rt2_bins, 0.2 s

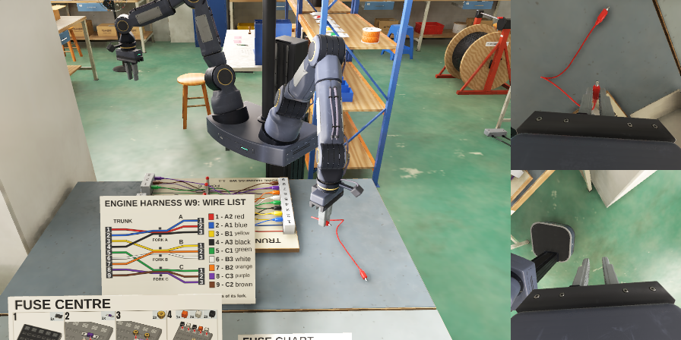R 304 -503 331, 0 0 -100, 26 -97 0, 23. L 335 560 132, 0 0 -100, 100 4 0, 11. Base. Camera 1146 1046 878, -62 -59 -52, -69 72 0

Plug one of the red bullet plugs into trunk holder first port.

0 128 128 128 128 128 128 201 138 91 129 128 128 167 254 128 128 128
